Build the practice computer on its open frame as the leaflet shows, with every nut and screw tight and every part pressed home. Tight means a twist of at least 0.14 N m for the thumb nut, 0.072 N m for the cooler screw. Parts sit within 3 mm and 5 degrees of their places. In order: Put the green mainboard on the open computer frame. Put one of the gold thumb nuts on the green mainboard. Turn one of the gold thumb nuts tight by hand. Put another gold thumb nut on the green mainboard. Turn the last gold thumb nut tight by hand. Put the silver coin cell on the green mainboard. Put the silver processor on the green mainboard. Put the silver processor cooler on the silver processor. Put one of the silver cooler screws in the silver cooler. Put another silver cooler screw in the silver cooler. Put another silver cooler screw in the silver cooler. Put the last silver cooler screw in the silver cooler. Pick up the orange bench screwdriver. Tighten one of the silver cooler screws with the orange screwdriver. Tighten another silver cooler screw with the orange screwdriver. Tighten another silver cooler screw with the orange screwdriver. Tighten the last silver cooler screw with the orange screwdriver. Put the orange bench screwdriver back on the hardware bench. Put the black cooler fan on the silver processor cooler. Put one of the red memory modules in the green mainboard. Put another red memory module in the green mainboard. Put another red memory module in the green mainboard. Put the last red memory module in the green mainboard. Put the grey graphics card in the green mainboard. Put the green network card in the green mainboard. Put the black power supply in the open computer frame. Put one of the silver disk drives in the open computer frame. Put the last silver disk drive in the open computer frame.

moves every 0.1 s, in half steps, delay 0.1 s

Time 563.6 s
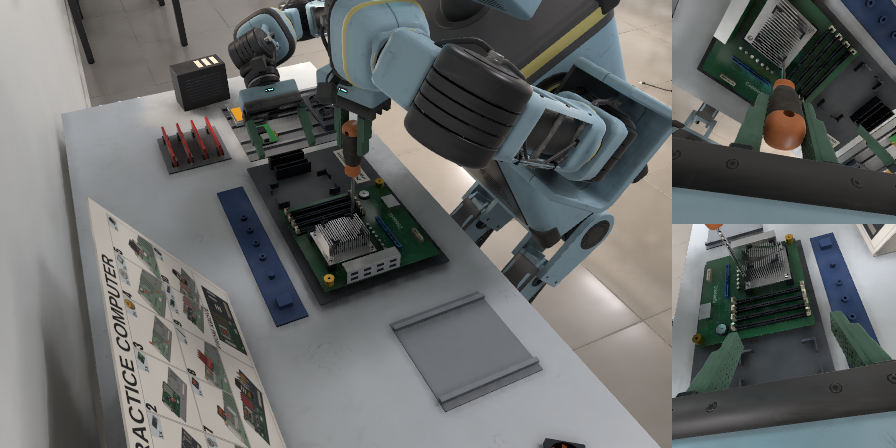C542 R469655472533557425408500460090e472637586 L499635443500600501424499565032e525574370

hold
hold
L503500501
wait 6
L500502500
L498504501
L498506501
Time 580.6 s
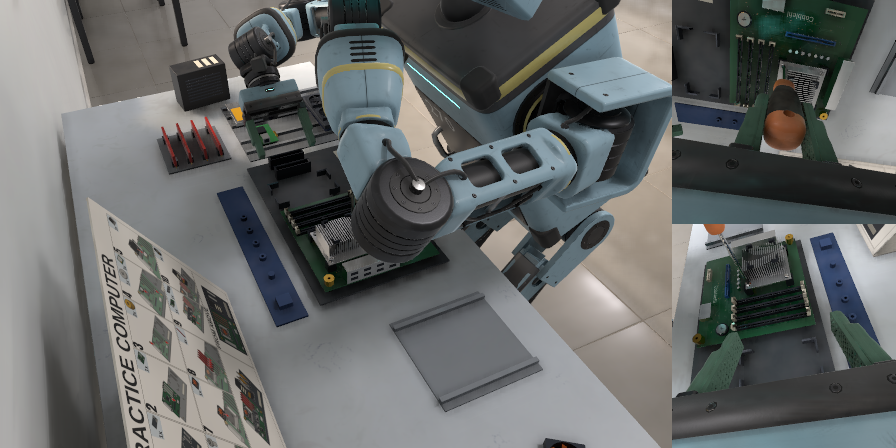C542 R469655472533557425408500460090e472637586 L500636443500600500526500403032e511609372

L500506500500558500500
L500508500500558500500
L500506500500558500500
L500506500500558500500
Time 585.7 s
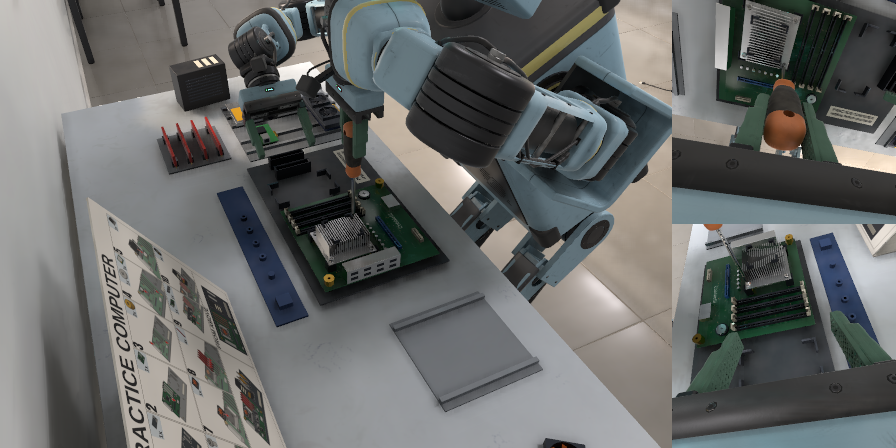C542 R469655472533557425408500460090e472637586 L499635442500600501444499583032e526572370

L501498502500430500500
L500498500500466500500
hold
hold
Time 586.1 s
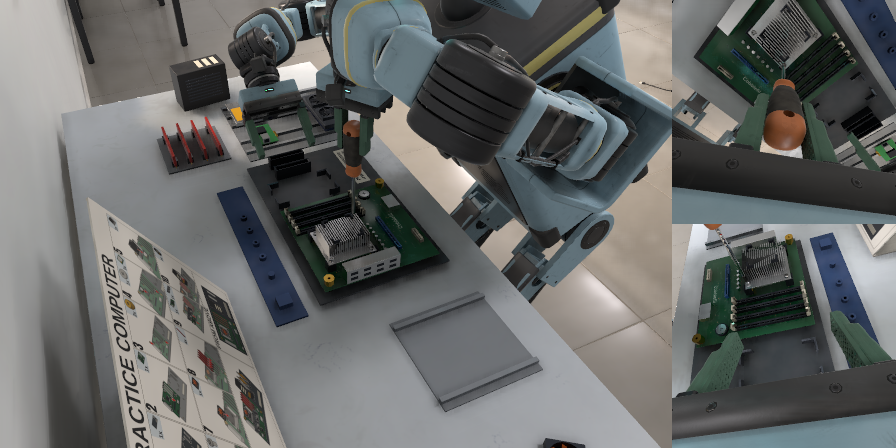C542 R469655472533557425408500460090e472637586 L500635443500600501416499554032e526572370

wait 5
L498500501
hold
hold
hold
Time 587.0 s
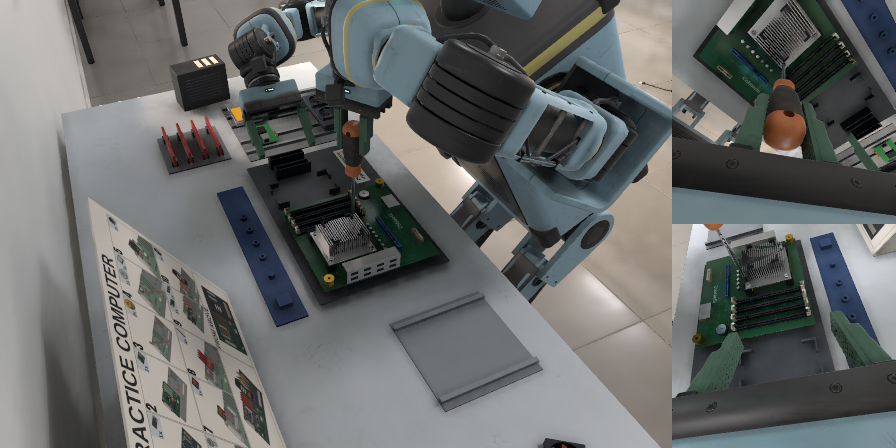C542 R469655472533557425408500460090e472637586 L499635443500600501416499554032e525572370

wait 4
L500502500
L500504500
L500506500
hold
L502504499
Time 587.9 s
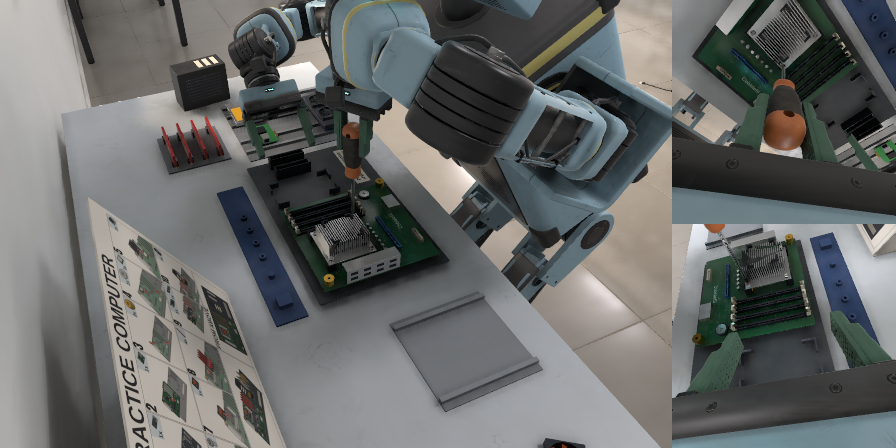C542 R469655472533557425408500460090e472637586 L499636443500600501416499554032e525573370

L502504499
L500506500
hold
hold
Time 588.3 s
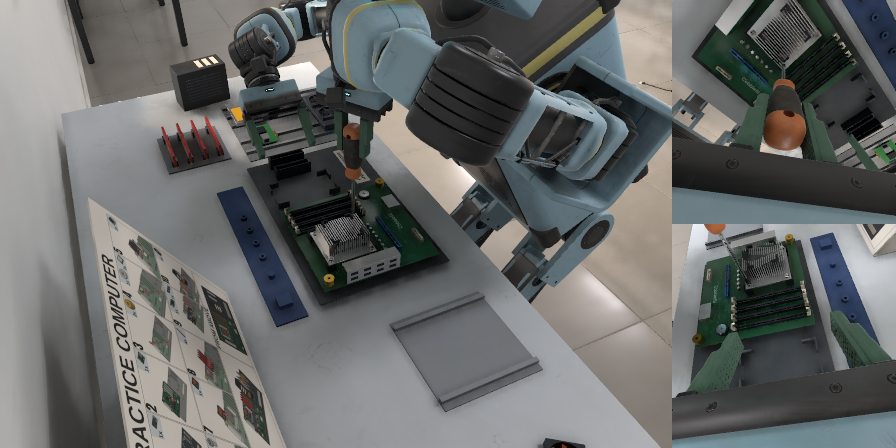C542 R469655472533557425408500460090e472637586 L499636443500600501416499554032e525573370

L500504500
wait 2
L502506499
hold
L500508500
L498506501499512498500
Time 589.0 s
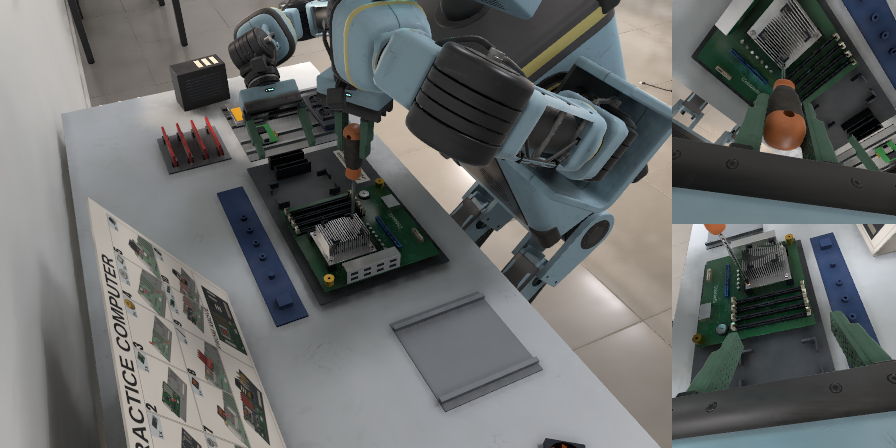C542 R469655472533557425408500460090e472637586 L500636443499600501416499554032e525573370

L498506501499536498500
L502506499500552500500
L498506497502556499500
L500508496502558499500
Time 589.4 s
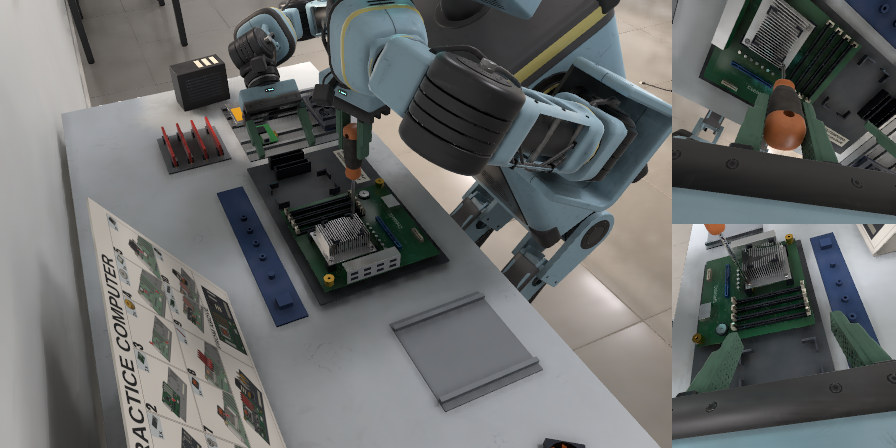C542 R469655472533557425408500460090e472637586 L499636443500600501438499579032e523577369

L502506499500558500500
L501506502498558501500
L498506501499558498500
L502508499500558500500
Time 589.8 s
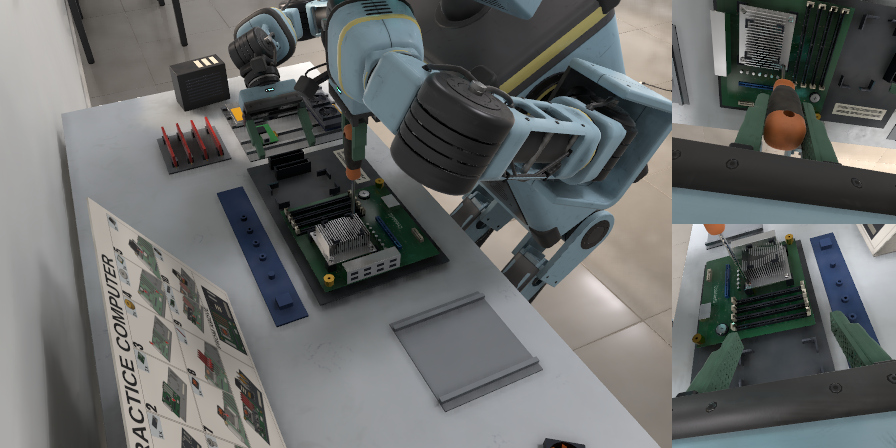C542 R469655472533557425408500460090e472637586 L499636443500600501477499597032e521581368

L502508499500558500500
L502506499500558500500
L498506501499558498500
L498506501499558498500
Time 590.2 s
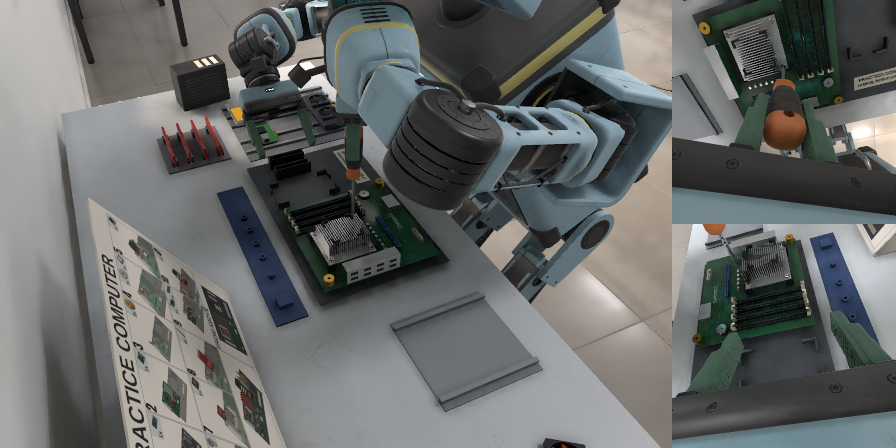C542 R469655472533557425408500460090e472637586 L500636443500600501520499598032e519586368

L502506499500558500500
L498508497502558499500
L500506496502558499500
L500506500500558500500
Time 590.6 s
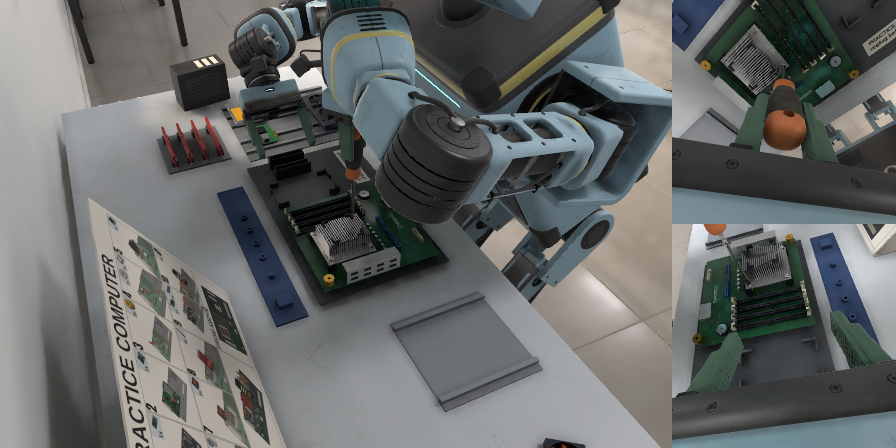C542 R469655472533557425408500460090e472637586 L500636443501600501559499580032e518590368

L501506502498558501500
L499508498500558500500
L501508497500560500500
L499506498500558500500
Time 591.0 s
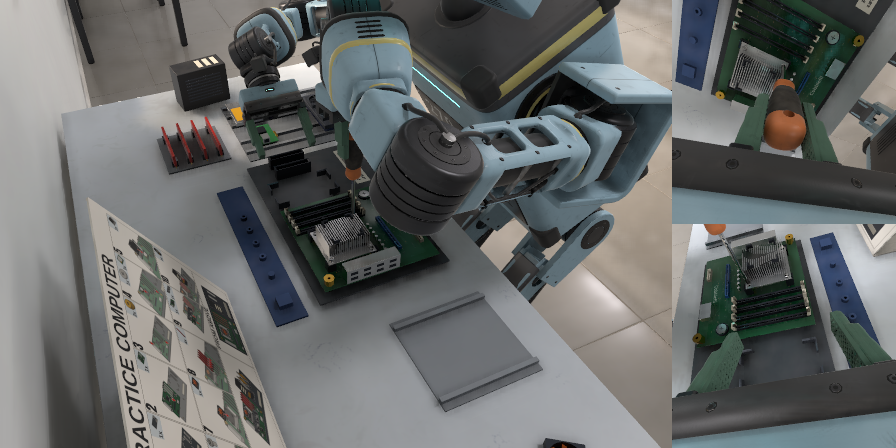C542 R469655472533557425408500460090e472637586 L500636443500600501588499547032e516594368

L498506501499558498500
L497508499499558498500
L500508500500558500500
L500506500500558500500
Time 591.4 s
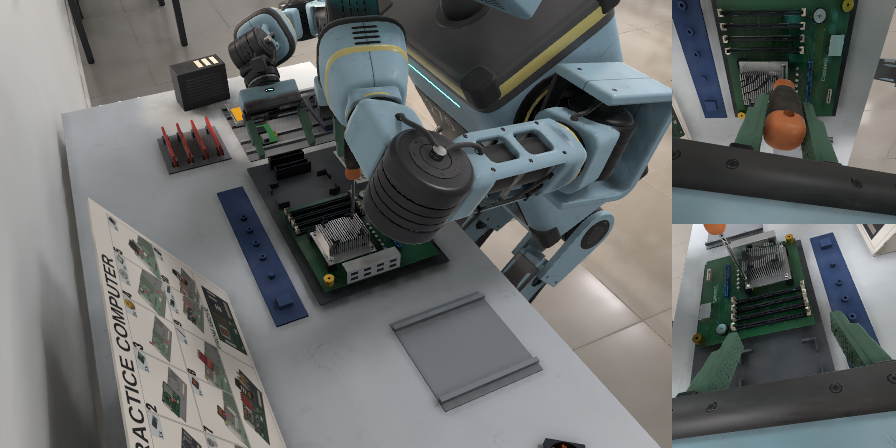C542 R469655472533557425408500460090e472637586 L500636443501600500600499506032e514598369

L500506500500558500500
L500506500500558500500
L500508500500558500500
L500508500500558500500
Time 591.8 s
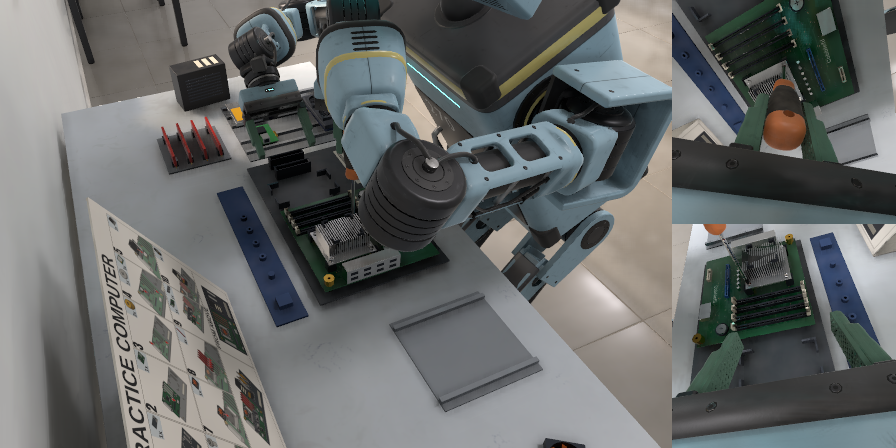C542 R469655472533557425408500460090e472637586 L500636443500600499593499464032e513602370

L500506500500558500500
L500506500500558500500
L500506500500558500500
L500508500500560500500
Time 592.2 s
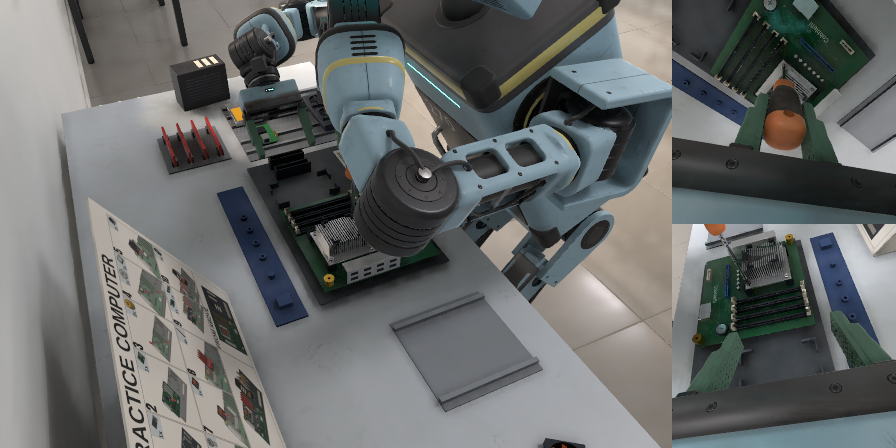C542 R469655472533557425408500460090e472637586 L500636443500600499569499428032e512605371

L500506500500558500500
L500506500500558500500
L500508500500558500500
L500506500500558500500
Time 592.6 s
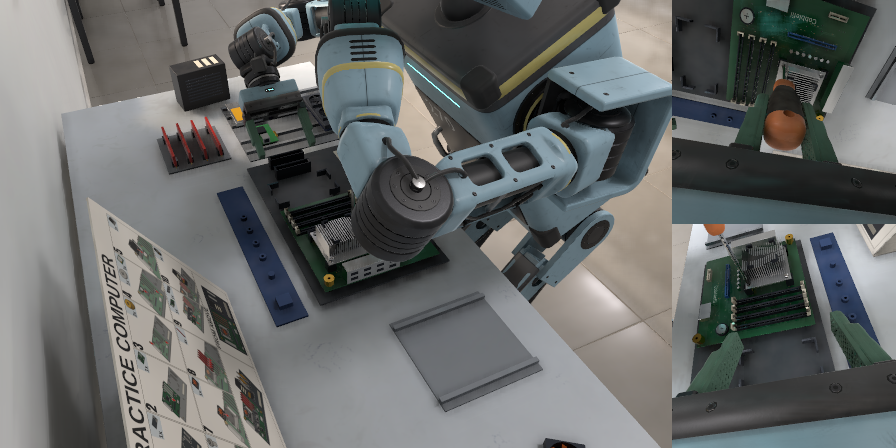C542 R469655472533557425408500460090e472637586 L500636443500600499532499405032e511608372

L498506497502558499500
L498506497502558499500
L500508500500558500500
L501506502498558501500
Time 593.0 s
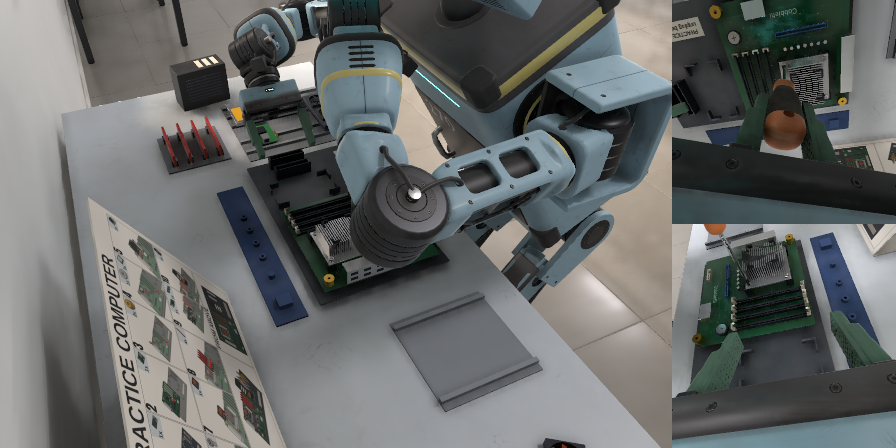C542 R469655472533557425408500460090e472637586 L500636443499600500489500401032e510611372

L500506500500558500500
L500506500500558500500
L500508500500558500500
L500502500500544500500
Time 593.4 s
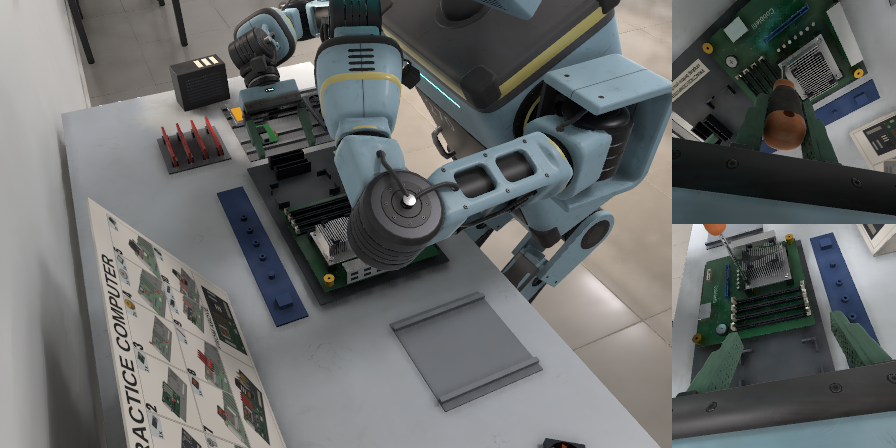C542 R469655472533557425408500460090e472637586 L500636443499600500449499414032e509614374

L502496499500518500500
L502496499500498500500
L502498499500492500500
L500498500500492500500
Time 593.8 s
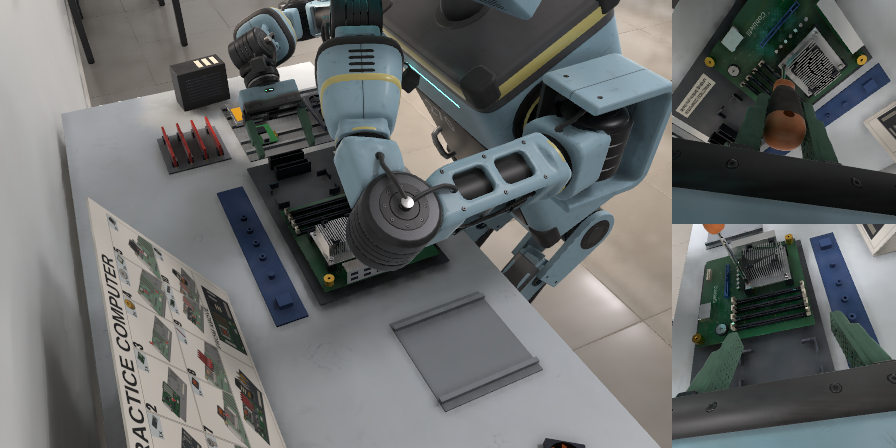C542 R469655472533557425408500460090e472637586 L500636443499600500445499417032e509614374

L500496500
L500494500
L500494500
hold
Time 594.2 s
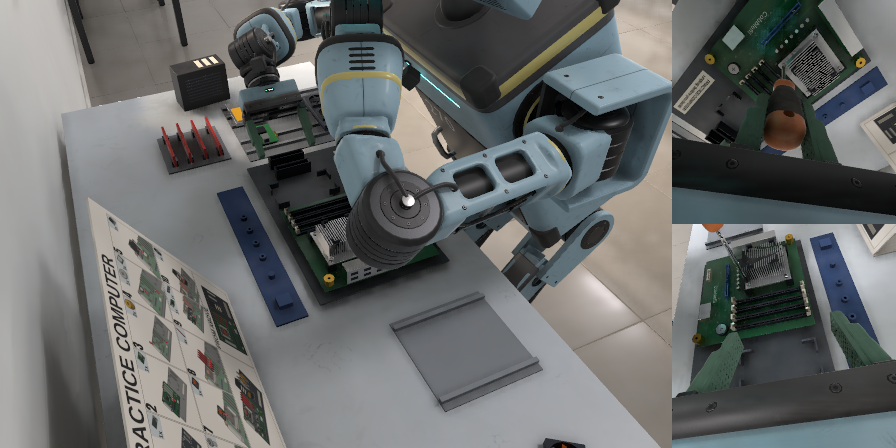C542 R469655472533557425408500460090e472637586 L500635443499600500446499416032e509614374

hold
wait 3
Le502490496
hold
L501498502500480500500e509466488
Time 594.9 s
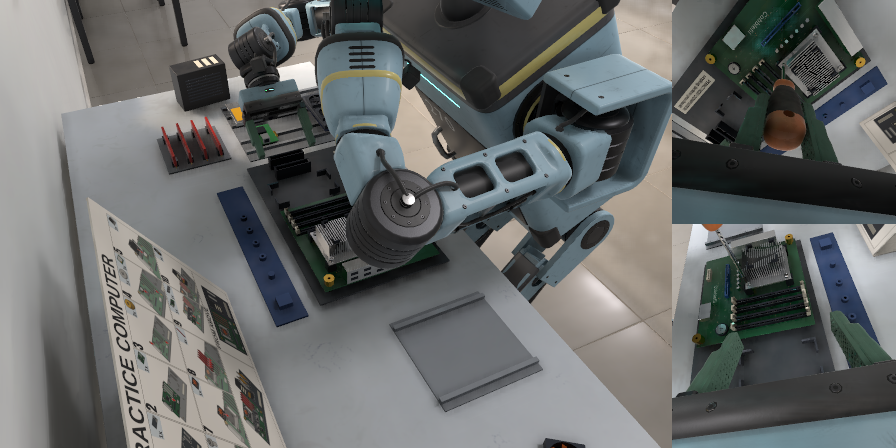C542 R469655472533557425408500460090e472637586 L500635443499600500446499416032e510612373

L500498500502444499500e523426477
L499498498502418499500e534402475
L500498500500412500500e532410483
L500500500500412500500
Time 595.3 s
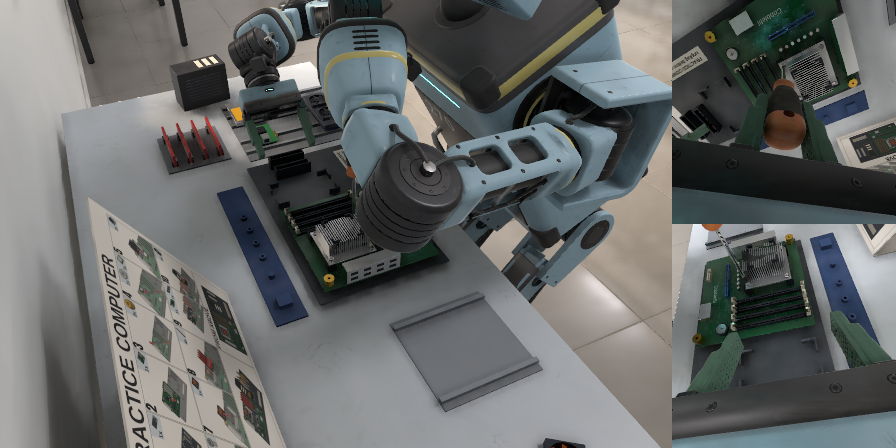C542 R469654472532557425408499460090e472636586 L500634443499600500488500401032e515594369

L500500500500410500500e514470496
L500498500500410500500
L500500500500410500500e512472500
L500498500500412500500
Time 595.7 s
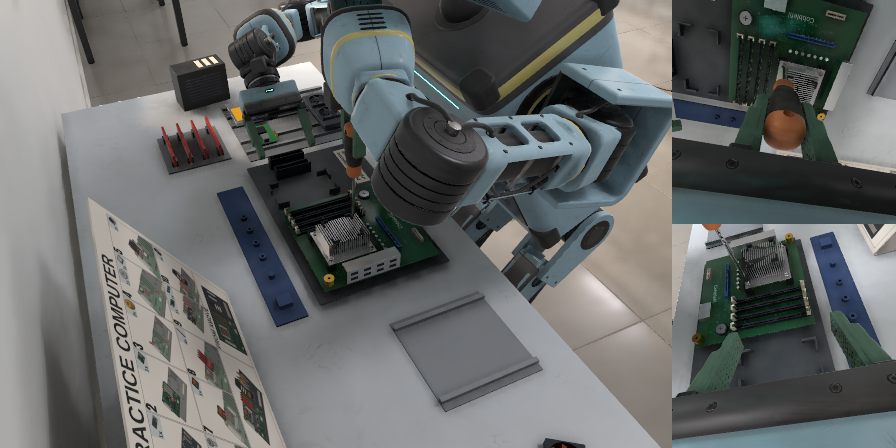C542 R469655472533557425408500460090e472637586 L500635443500600499554500416032e518588368

L500498500500412500500
L500500500500410500500e512474500
L500500500500410500500
L500500500500412500500
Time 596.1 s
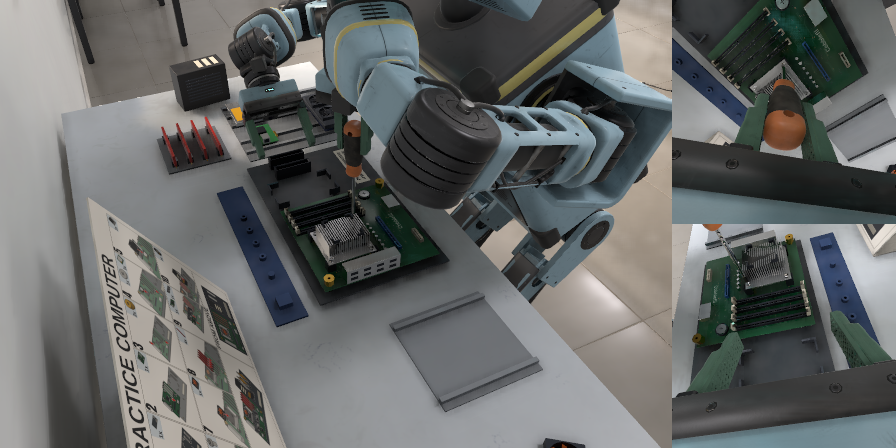C542 R469655472533557425408500460090e472637586 L500635443500600499595500468032e520582369

L499500498502410499500
L499498498502410499500
L500498500500410500500
L498500501499410498500
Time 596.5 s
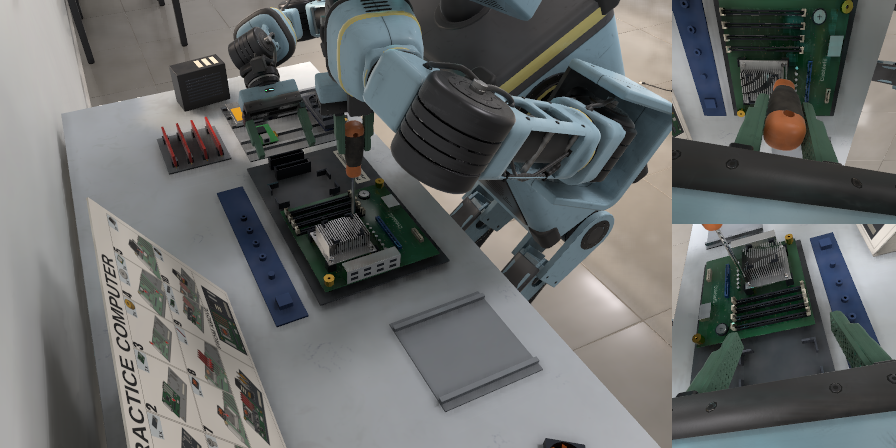C542 R469655472533557425408500460090e472637586 L500635443501600500594499535032e523578369

L499500503499412498500e514470508
L500500500500412500500
L499498498500410500500e507488500
L500498500500410500500
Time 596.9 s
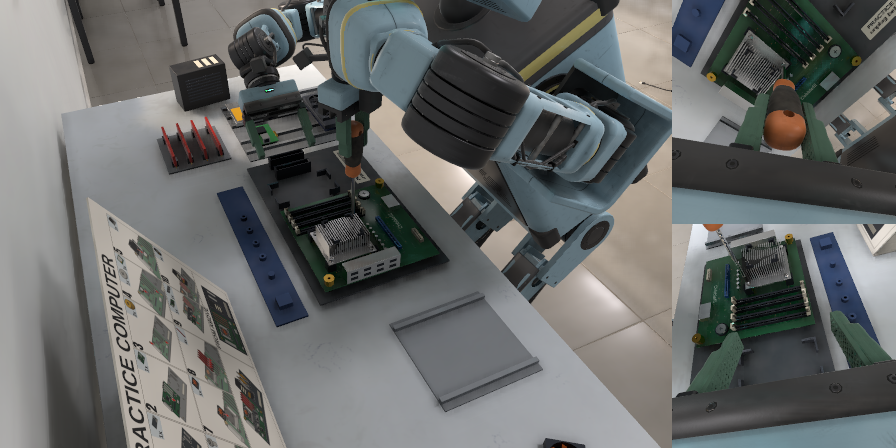C542 R469655472533557425408500460090e472637586 L500635443501600500550499586032e525573370

L500500500500410500500e502496499
L500500500500412500500e499502498
L500500500500410500500e499504498
L500500500500410500500e499504498
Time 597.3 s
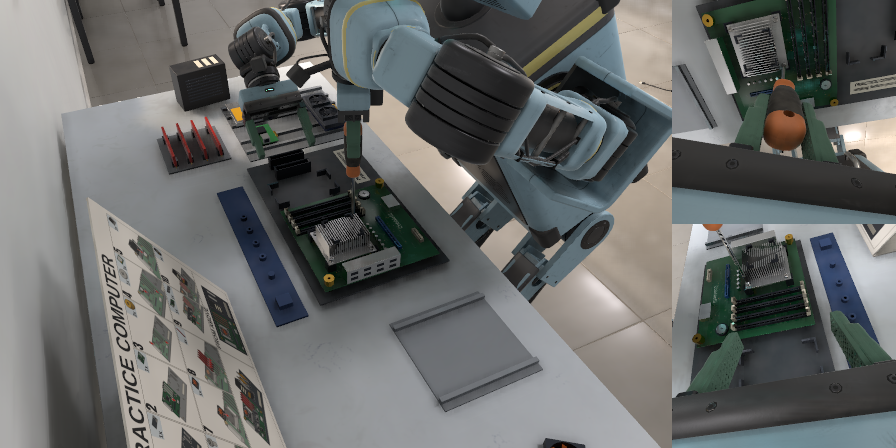C542 R469655472533557425408500460090e472637586 L499635443501600501485499599032e525573370

L500500500500412500500
L500500500500412500500e503494501
L500500500500410500500e496506498
L500500500500430500500
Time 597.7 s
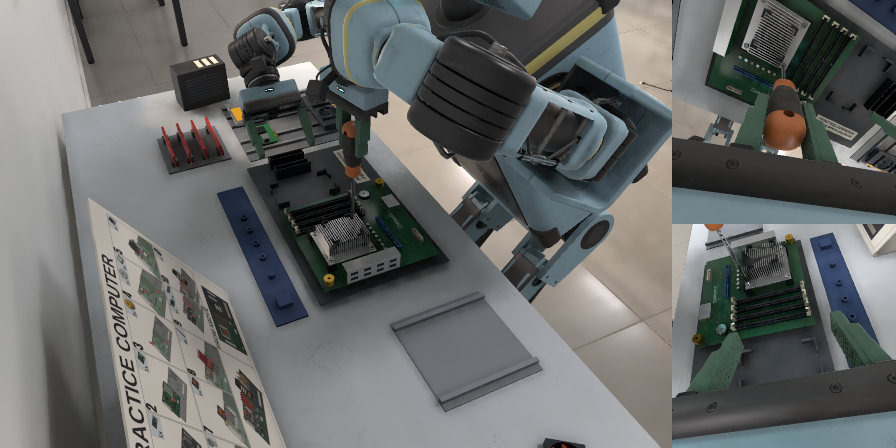C542 R469655472533557425408500460090e472637586 L499635443500600501426499567032e525573370

L500500500500468500500
L501498502500492500500
hold
hold
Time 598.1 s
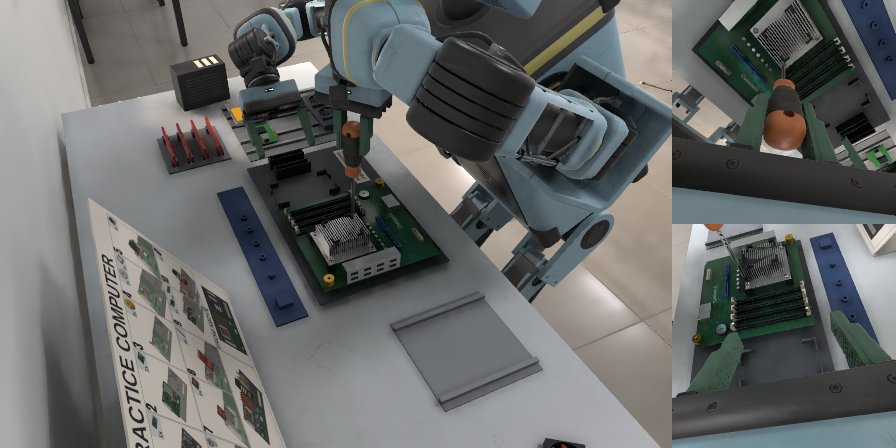C542 R469655472533557425408500460090e472637586 L499635443500600501412499548032e525572370

hold
L500502500
hold
L500504500
L499506498
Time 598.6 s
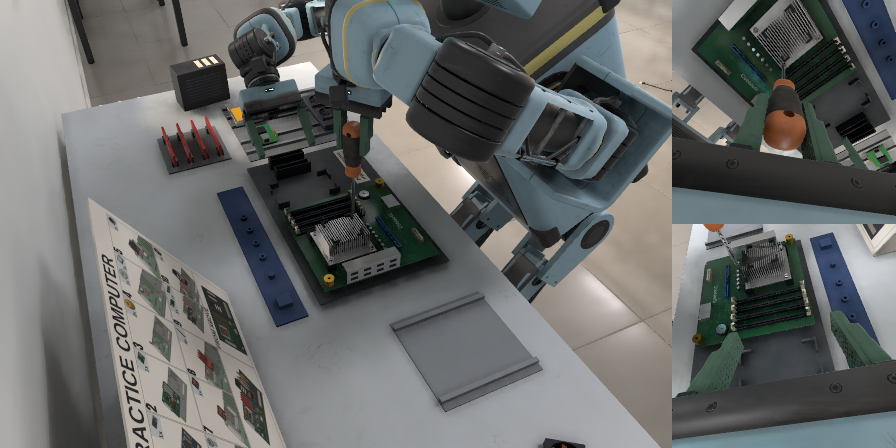C542 R469655472533557425408500460090e472637586 L499635443500600501412499548032e525572370

hold
L500504500
L501504502
L500506500
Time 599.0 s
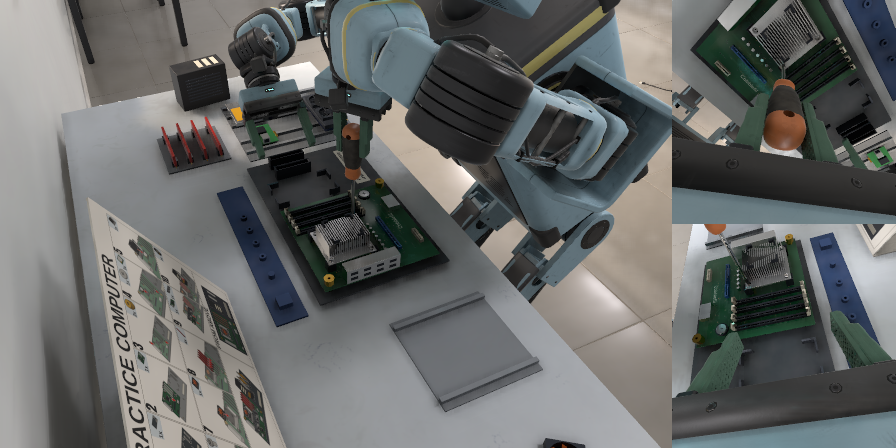C542 R469655472533557425408500460090e472637586 L499636443500600501412499548032e525573370

hold
L500504500
hold
L500504500
hold
L500506500
hold
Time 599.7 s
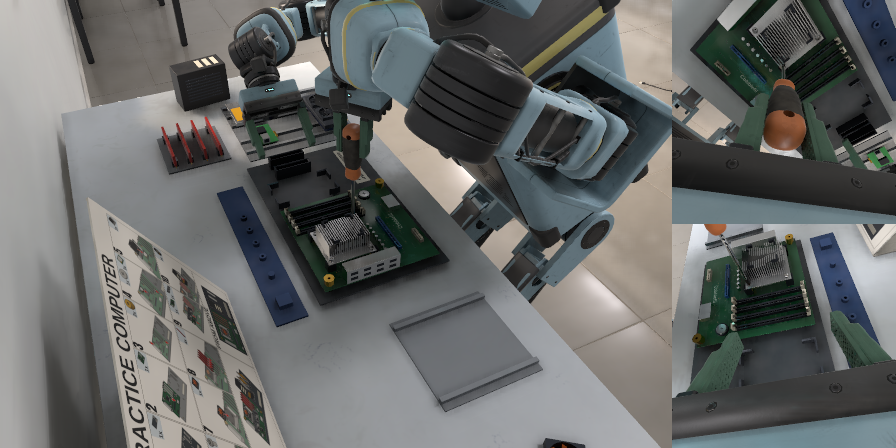C542 R469655472533557425408500460090e472637586 L499636443500600501412499548032e525573370

hold
L500508500500512500500
L500508500500536500500
L500508500500552500500
L499506498502556499500
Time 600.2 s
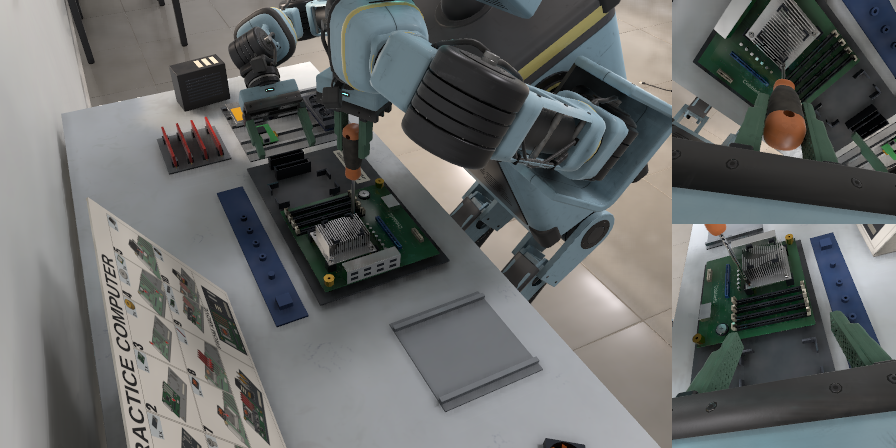C542 R469655472533557425408500460090e472637586 L499636443500600501426499567032e524575370

L499506498502558499500
L500506500500558500500
L500506500500558500500
L500506500500558500500
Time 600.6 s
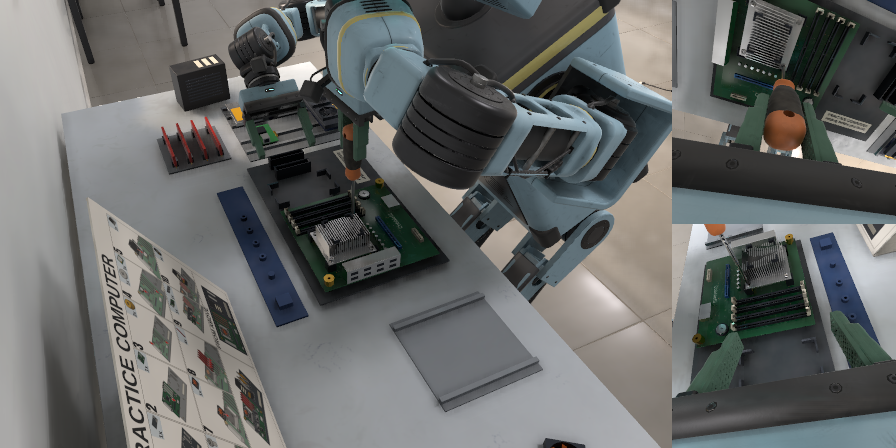C542 R469655472533557425408500460090e472637586 L499636443500600501460499592032e522580369

L500508500500558500500
L500506500500558500500
L500506500500558500500
L500506500500558500500
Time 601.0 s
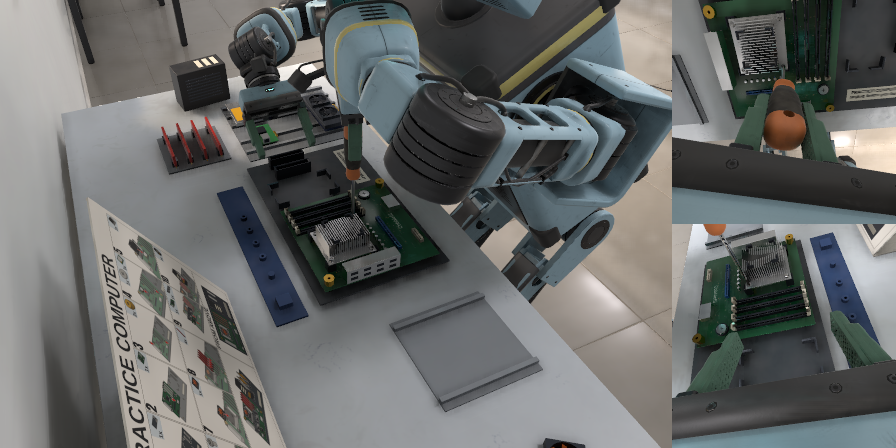C542 R469655472533557425408500460090e472637586 L499636443501600501502499600032e520584368

L500506500500558500500
L500508500500560500500
L500506500500558500500
L500506500500558500500
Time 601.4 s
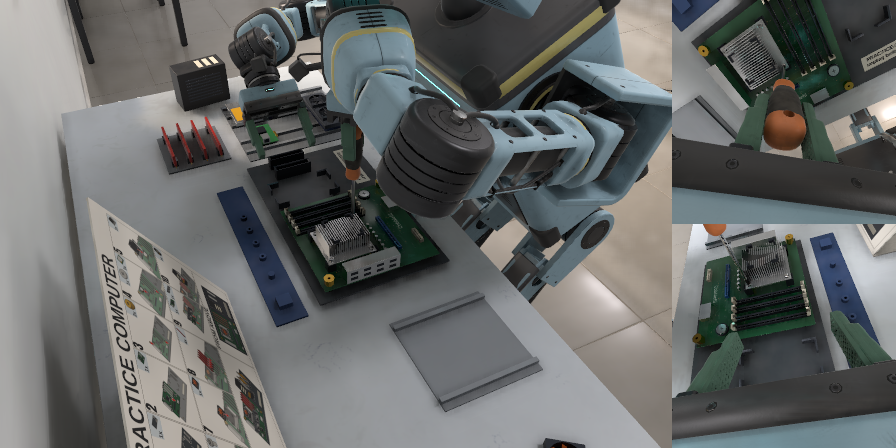C542 R469655472533557425408500460090e472637586 L500636443501600500544500590032e518589368

L498506497502558499500
L500506500500558500500
L500508500500558500500
L500506500500558500500
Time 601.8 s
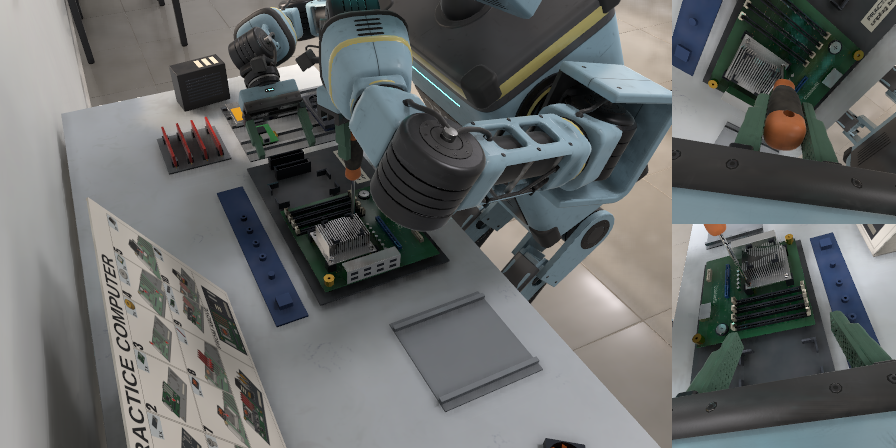C542 R469655472533557425408500460090e472637586 L500636443501600500578499563032e516593368

L500506500500558500500
L500506500500558500500
L500508500500558500500
L500508500500558500500
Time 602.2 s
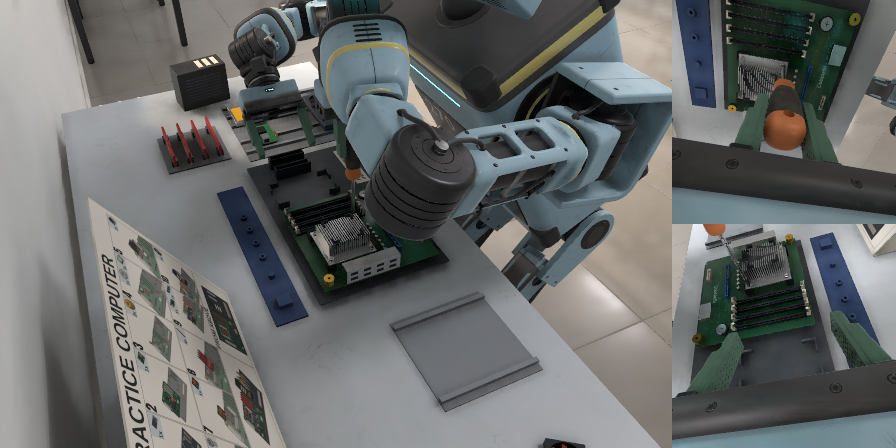C542 R469655472533557425408500460090e472637586 L500636443501600500597499524032e515597369

L500506500500558500500
L500506500500558500500
L500506500500560500500
L500506500500558500500
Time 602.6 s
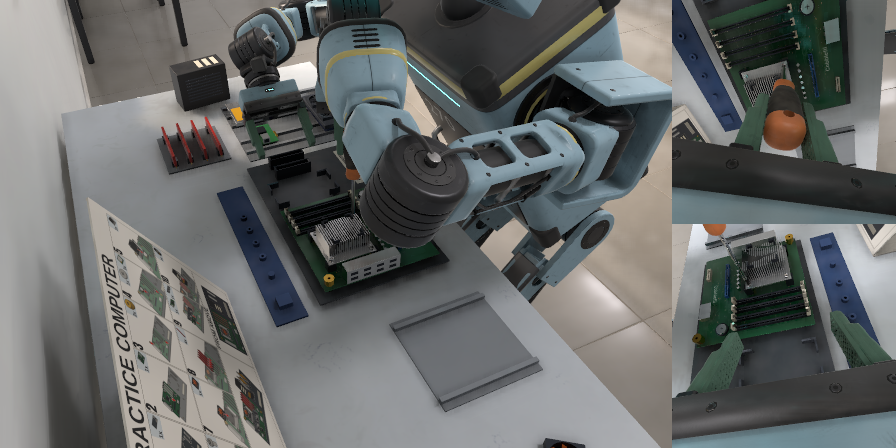C542 R469655472533557425408500460090e472637586 L500636443500600499598499480032e513600370

L500508500500558500500
L500506500500558500500
L499506498502558499500
L499506498502558499500
